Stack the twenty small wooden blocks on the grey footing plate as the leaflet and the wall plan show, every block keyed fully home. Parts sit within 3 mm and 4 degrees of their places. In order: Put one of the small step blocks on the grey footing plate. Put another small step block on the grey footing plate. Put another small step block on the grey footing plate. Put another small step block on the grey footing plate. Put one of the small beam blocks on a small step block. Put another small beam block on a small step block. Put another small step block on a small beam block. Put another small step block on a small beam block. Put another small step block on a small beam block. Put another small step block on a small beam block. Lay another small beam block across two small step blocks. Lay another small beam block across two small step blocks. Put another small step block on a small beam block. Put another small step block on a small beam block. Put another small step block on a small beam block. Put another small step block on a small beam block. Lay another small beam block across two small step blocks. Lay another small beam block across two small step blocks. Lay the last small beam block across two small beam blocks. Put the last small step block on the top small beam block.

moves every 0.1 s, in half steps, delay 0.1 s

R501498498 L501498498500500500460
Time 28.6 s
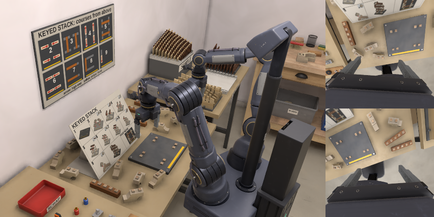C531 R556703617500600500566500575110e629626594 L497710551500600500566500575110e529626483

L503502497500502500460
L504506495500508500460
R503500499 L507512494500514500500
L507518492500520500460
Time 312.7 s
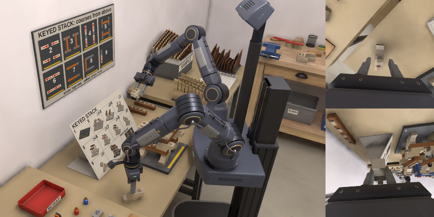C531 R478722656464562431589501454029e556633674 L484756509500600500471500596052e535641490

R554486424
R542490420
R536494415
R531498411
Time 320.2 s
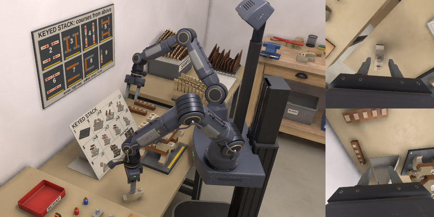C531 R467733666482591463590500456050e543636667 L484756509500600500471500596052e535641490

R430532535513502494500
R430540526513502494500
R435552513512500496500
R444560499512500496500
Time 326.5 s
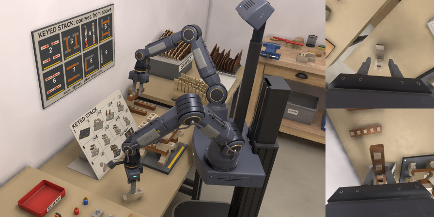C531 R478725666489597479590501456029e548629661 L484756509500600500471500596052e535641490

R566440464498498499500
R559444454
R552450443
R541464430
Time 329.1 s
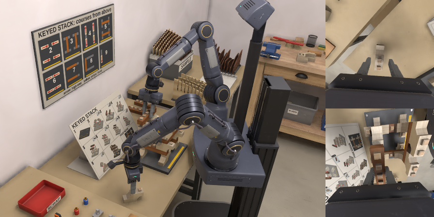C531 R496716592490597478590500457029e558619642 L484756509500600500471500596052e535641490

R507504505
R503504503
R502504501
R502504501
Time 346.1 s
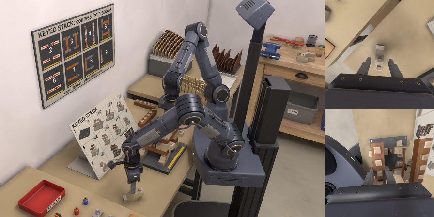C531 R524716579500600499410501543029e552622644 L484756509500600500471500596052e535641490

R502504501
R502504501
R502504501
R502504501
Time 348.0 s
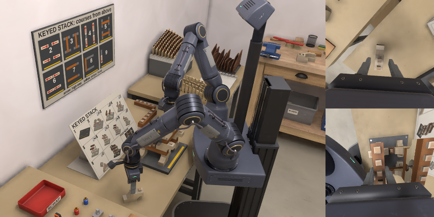C531 R524719579501600500410500543029e550622642 L484756509500600500471500596052e535641490

hold
hold
R502500501
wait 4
R502500501
R502502501501500503500
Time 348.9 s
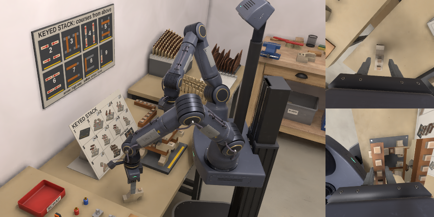C531 R524718579501600499410501543029e550622643 L484756509500600500471500596052e535641490

hold
R502502501
hold
R501502503
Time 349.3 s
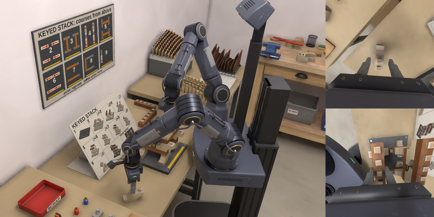C531 R524718579500600500410500543029e550622643 L484756509500600500471500596052e535641490

hold
R502502501
R502504501
hold
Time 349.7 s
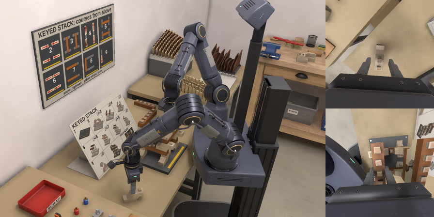C531 R524719579500600500410500543029e550622643 L484756509500600500471500596052e535641490

R504502501
R504502501
R502502501
R502504501
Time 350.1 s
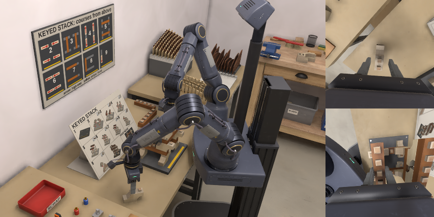C531 R524720579500600500410500543029e550622642 L484756509500600500471500596052e535641490

hold
R502502501
hold
hold
R502498501
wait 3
R502500501500500500521
hold
hold
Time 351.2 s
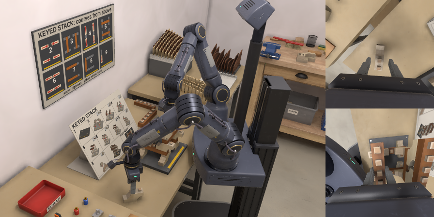C531 R524720579500600500410500543029e550622642 L484756509500600500471500596052e535641490

hold
hold
hold
hold
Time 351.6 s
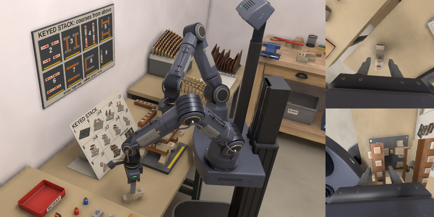C531 R524720579500600500410500543050e549622642 L484756509500600500471500596052e535641490

hold
R503496503
R503484503
R502472507
R503456514500502500500
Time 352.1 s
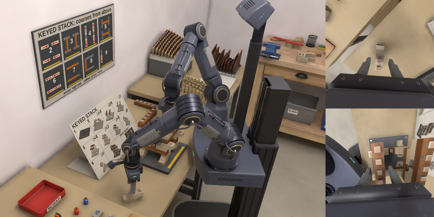C531 R524718579500600500410500543050e550622643 L484756509500600500471500596052e535641490

R504448527500506500500
R503452553500514500500
R502466576500520500500
R502486589500524500500
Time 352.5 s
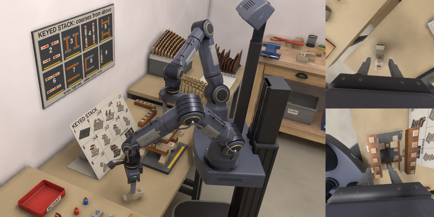C531 R524708588500600500413500550050e560619649 L484756509500600500471500596052e535641490

R500498592500526500500
R501504595502526501500
R502504593502526501500
R503502591501526498500
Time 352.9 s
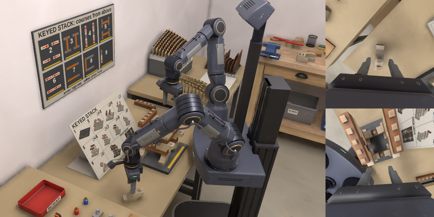C531 R524707608500600500424500565050e576618656 L484756509500600500471500596052e535641490

R502500589501526498500
R501500591502526501500
R499502590502526501500
R494508590502526501500
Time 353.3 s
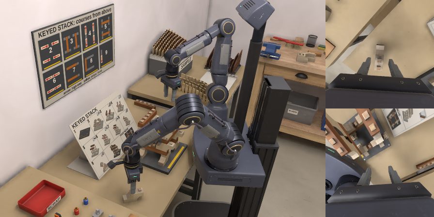C531 R524708628500600500439500579050e588618658 L484756509500600500471500596052e535641490

R488516590502528501500
R483524588500530500500
R478532584500530500500
R472538575502530501500
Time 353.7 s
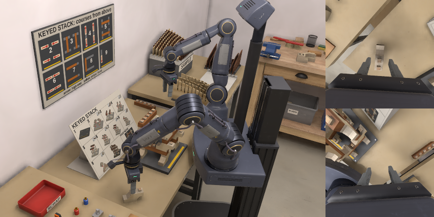C531 R520712647500600499458501591050e590618657 L484756509500600500471500596052e535641490

R468538571502532501500
R466540570502532501500
R467540568502532501500
R467542568500532500500
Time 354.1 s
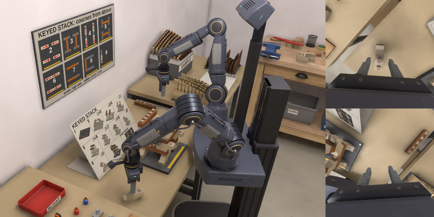C531 R514720661501600500477500597050e580619660 L484756509500600500471500596052e535641490

R468542571500532500500
R466542575502532501500
R467540573502530501500
R467542573501532503500
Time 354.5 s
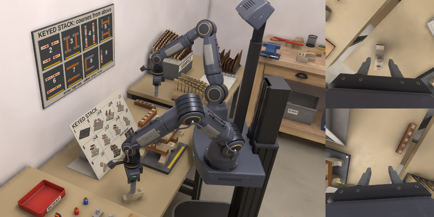C531 R506731679501600500505500600050e567623664 L484756509500600500471500596052e535641490

R467544568501532503500
R465546568502532501500
R462546569500530500500
R465548568500528500500
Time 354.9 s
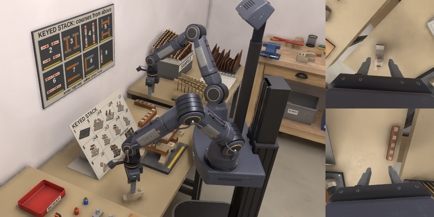C531 R498741695501600500529500596050e555631670 L484756509500600500471500596052e535641490

R469552563502526501500
R475558552501520503500
R482558540501512503500
R489550528502506501500
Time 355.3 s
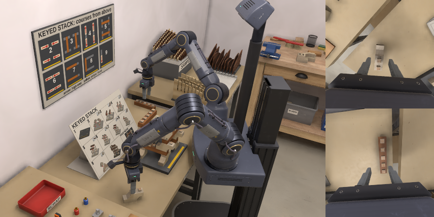C531 R491753708501600499545500589050e543643677 L484756509500600500471500596052e535641490

R492542520
R497528512
R500516504
hold
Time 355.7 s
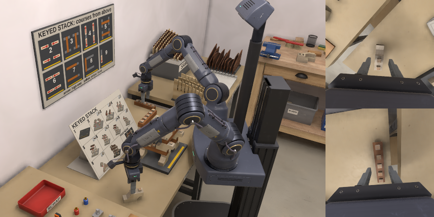C531 R489762712501600500546500589050e539650681 L484756509500600500471500596052e535641490

R502500501
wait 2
R501498498
hold
R501498496
hold
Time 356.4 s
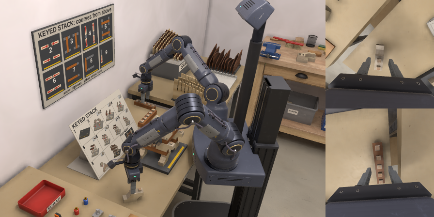C531 R489762712501600500546500589050e538651681 L484756509500600500471500596052e535641490

hold
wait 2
R501502498
R501506498499502502500
R500510500
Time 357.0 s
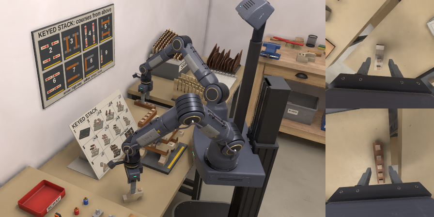C531 R489762712501600500546500589050e538651681 L484756509500600500471500596052e535641490

R500512500
R500510500
R503508499
R503508499
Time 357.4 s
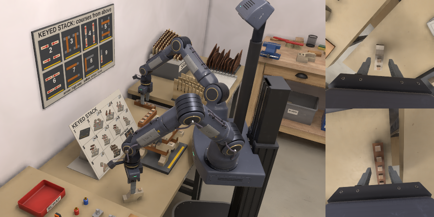C531 R489765712500600500547500588050e537653681 L484756509500600500471500596052e535641490

R501510498
R501510498
R503510499
R503510499
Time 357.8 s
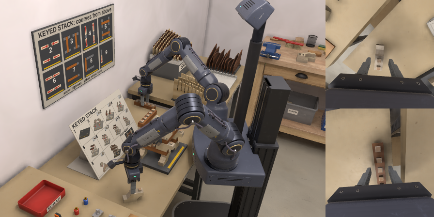C531 R489767712500600500547500588050e537654682 L484756509500600500471500596052e535641490

R502510501
R502508501
R501508498
R501510498
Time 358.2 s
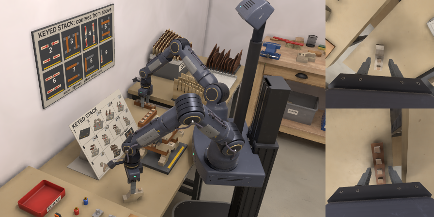C531 R489770712500600500547500588050e536656682 L484756509500600500471500596052e535641490

R501508498
R500504500
R500500500
hold
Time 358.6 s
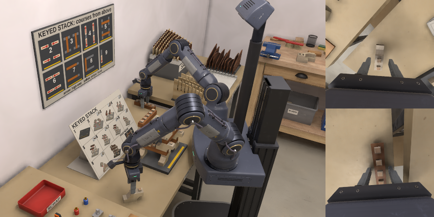C531 R489772712500600500547500588050e535657683 L484756509500600500471500596052e535641490

R503498499
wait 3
R503498499500500500460
R503498499500500500460
R501498498500500500460
hold
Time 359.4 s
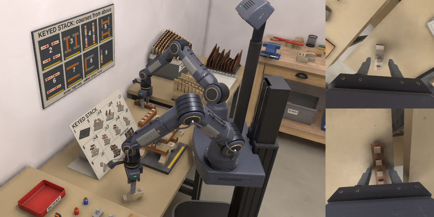C531 R489772712500600500547500588046e535657683 L484756509500600500471500596052e535641490

R500498500500500500461
hold
hold
R503498499
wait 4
R503486499
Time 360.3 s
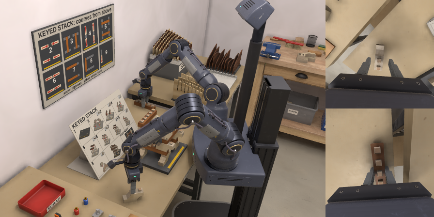C531 R489772712500600500547500588029e535657683 L484756509500600500471500596052e535641490

R504472495
R507454488
R510442480
R516430470e533448483
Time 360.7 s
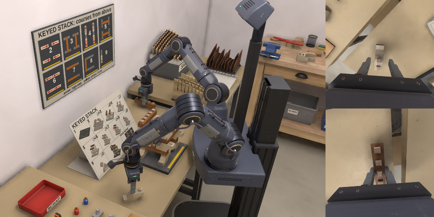C531 R489765710500600500547500588029e537653681 L484756509500600500471500596052e535641490

R521424459500498500500
R524428449
R525436441
R529440436
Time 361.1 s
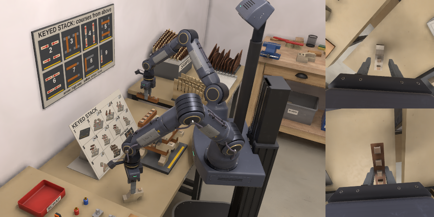C531 R494750701500600500546500589029e545640676 L484756509500600500471500596052e535641490

R532442435498498499500
R534444436
R533444433500498500500
R532444435500498500500
